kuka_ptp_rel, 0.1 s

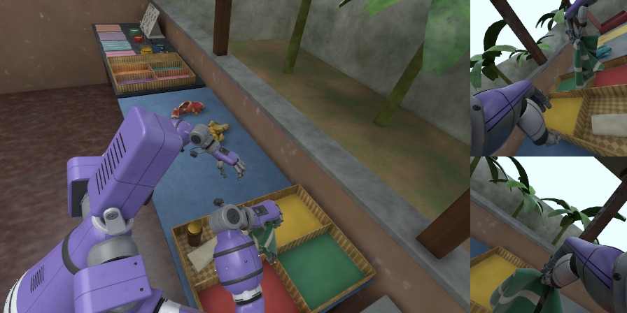R joints 106 44 -54 131 34 -98 65, 543 -124 323, 47 0 -88, 88 0 47, 0, tips 15 38 125, 24 52 126, 4 53 126, -13 47 121. L joints 105 65 -64 110 90 -49 -2, 555 166 242, 21 -22 -95, -67 68 -31, 50, tips 15 -14 124, 21 -79 125, 4 -80 125, -13 -80 122. Torso joints 374. Base. Camera 142 -480 1025, 41 63 -66, 89 -45 11

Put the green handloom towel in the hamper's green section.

R: PTP_REL {A1 -0.09, A2 0.22, A3 0.10, A4 0.05, A5 0.08, A6 0.17, A7 -0.02}
L: PTP_REL {A1 0.08, A2 -0.13, A3 -0.04, A4 0.06, A5 -0.20, A6 -0.07, A7 0.23}
L: GRIP(49.9)
SET_base({forward 0.0, left -10.2, turn_left 0.01})
